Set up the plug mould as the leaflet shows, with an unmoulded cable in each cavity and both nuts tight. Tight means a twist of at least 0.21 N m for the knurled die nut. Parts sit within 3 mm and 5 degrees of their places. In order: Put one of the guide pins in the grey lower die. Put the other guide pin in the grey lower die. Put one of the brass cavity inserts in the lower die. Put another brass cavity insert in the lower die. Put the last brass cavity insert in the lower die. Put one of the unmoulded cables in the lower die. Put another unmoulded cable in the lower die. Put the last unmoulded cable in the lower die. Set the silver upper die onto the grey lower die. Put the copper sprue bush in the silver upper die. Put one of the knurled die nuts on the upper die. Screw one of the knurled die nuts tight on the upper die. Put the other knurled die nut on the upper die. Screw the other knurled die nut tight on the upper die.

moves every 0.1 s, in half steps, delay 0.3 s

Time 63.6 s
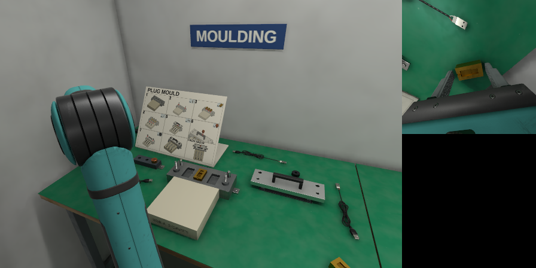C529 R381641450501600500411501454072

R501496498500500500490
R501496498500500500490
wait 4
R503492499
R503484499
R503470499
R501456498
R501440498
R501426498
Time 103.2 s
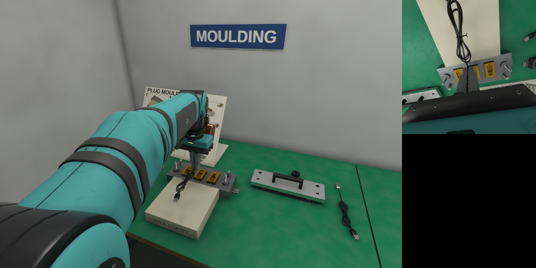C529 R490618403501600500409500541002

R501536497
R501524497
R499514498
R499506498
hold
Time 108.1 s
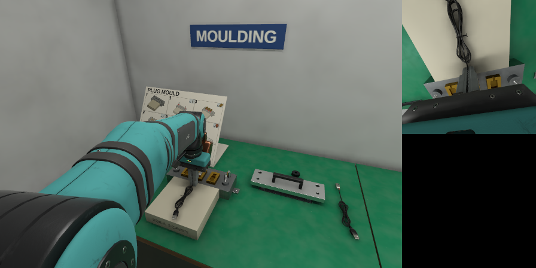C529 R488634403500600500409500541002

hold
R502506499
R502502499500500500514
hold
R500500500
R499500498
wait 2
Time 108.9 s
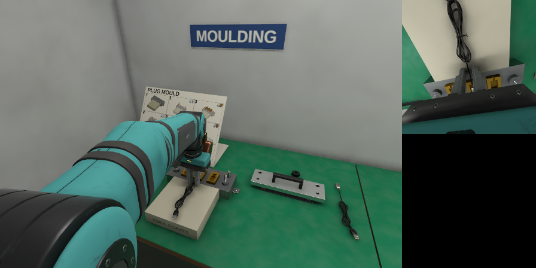C529 R488634403500600500409500541016

R501494497
R501484497
R501464497
R501444497
R507422497
R520410495
R546414495500498500500
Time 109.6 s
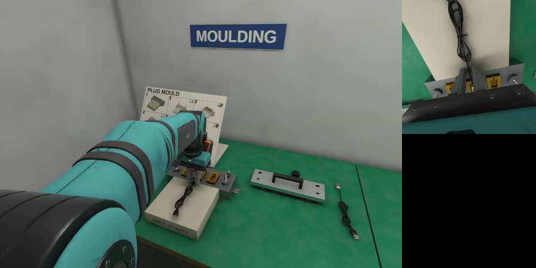C529 R488633403500600500409500541016

R573428491
R594452490
R609472489499498498503
R615486488
R618494490499496498500
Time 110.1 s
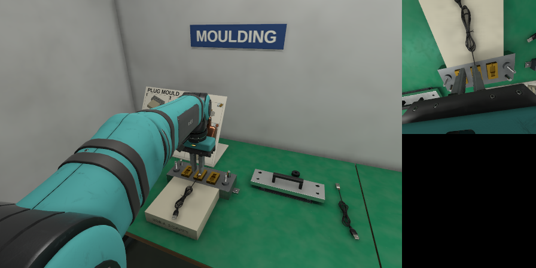C529 R494618402500600500409500540016

R619498487
R621500487
R621500488501498497500
R623502487501498497503
R621502488
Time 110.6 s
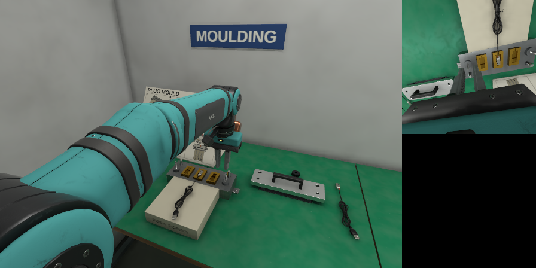C529 R517614401499600500408499539019

R621500489499496498500
R620500487
R622500487
R622500487499498498500
R621498486499498498503
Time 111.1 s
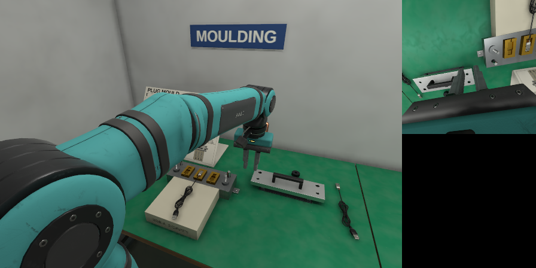C529 R538615399500600501407499538022

R620498487
R620498487499498498500
R620500487
R620500490499496498500
R620500488
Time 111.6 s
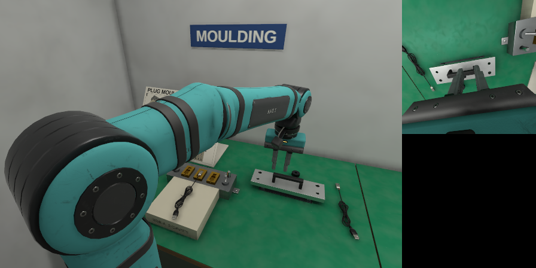C529 R561615397500600500407500536025

R618498489
R619498487
R617498488502498499500
R617504487
R614512486500496500500
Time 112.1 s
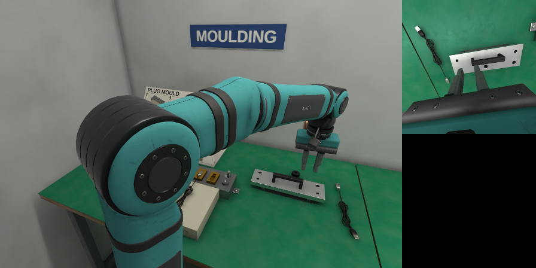C529 R585615395500600500406500535025

R601534486
R584560491
R555584493499498498500
R528596496
R511594496
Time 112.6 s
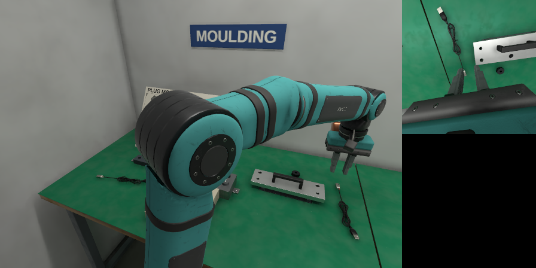C529 R607617393499600500406499533025

R504582499
R499562498
R497540499
R497522499
hold
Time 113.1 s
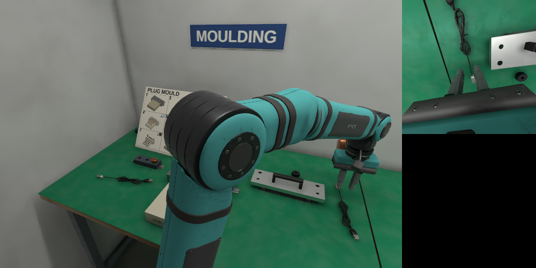C529 R614635392500600500405500532025

hold
R497498499
hold
hold
hold
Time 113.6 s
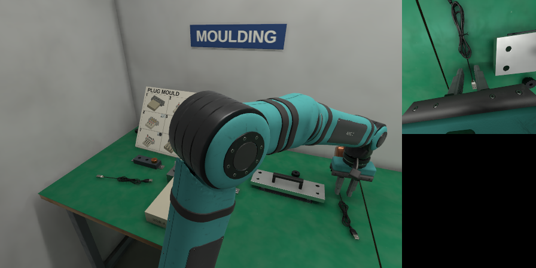C529 R614640392500600500405500532025

hold
R497496499
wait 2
R497506497500500500496
R497516497500500500491
R497524497
R495526498
R497520499
R497510499
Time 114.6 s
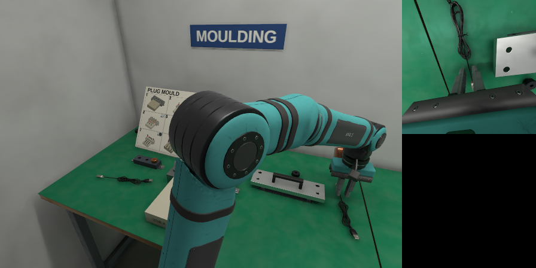C529 R614641392500600500405500532016

hold
hold
hold
R497498499502500499484
hold
hold
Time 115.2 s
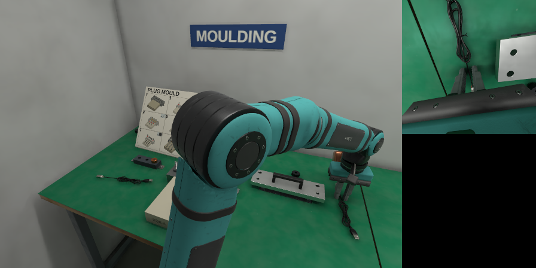C529 R614644392500600500405500532016

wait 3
R499492498
R499484498
R499468498
R497452497
R497434499
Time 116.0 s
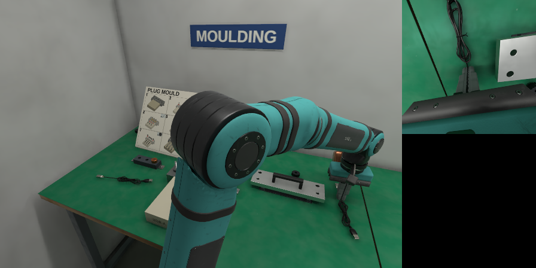C529 R614644392500600501405500532002

R499420498
R499410498
R499406498
R495404498
R487406498
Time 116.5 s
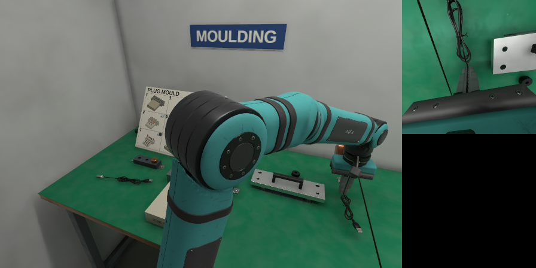C529 R614636392500600501405500532002

R468414498
R448428501
R427450502500502500500
R412470503
R404484504
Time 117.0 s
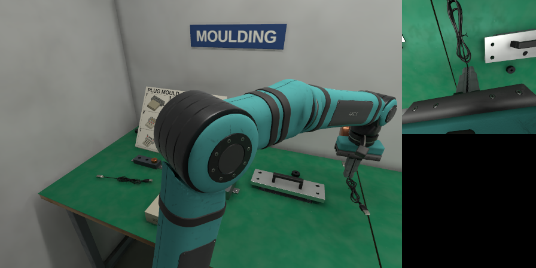C529 R612617392500600501405500532002

R400494505500502500500
R400496505500502500500
R401498503500504500500
R401496502
R403496501
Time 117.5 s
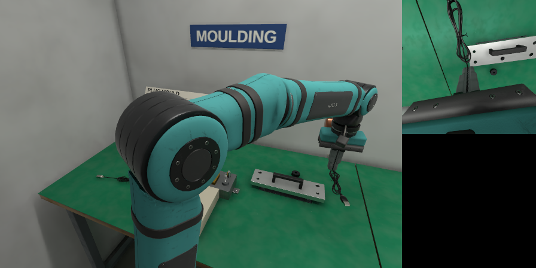C529 R597612393500600500406500533002

R401496502501502502500
R403496504
R403496504501502502500
R403498502500504500500
R403498503
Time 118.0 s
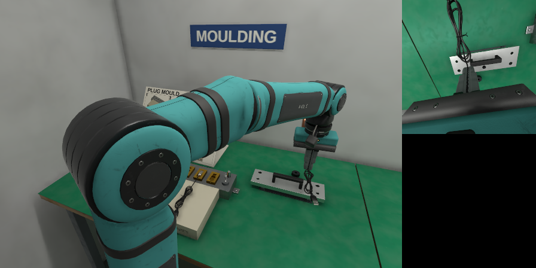C529 R576612394501600500406500535002

R400498502
R402496502501502502500
R399498501501502502500
R400496503
R400498503500502500500
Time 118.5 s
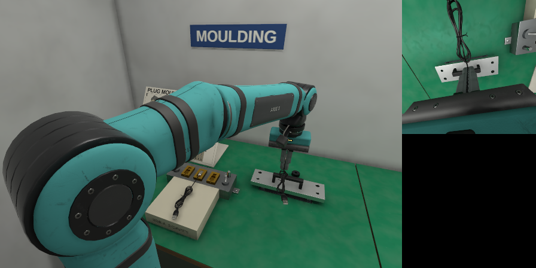C529 R560612395501600500407501536002

R402498503500502500500
R402498503
R403498501501502502500
R403498501501504502500
R403500501
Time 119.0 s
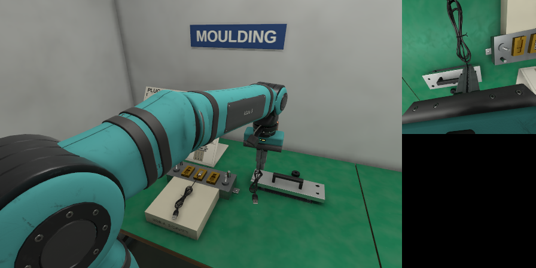C529 R541612396501600500407501538002

R401500502
R401498503501502502500
R401498503
R403502503501502502500
R405508502
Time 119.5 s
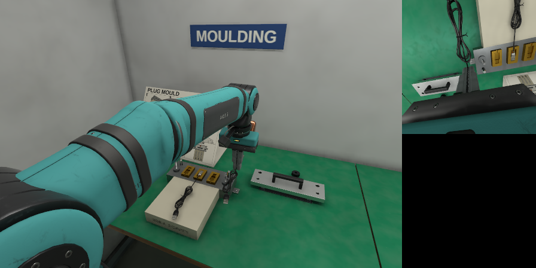C529 R522612396501600500408501539002

R420530502
R439552501
R463572501
R483580501
R494576501
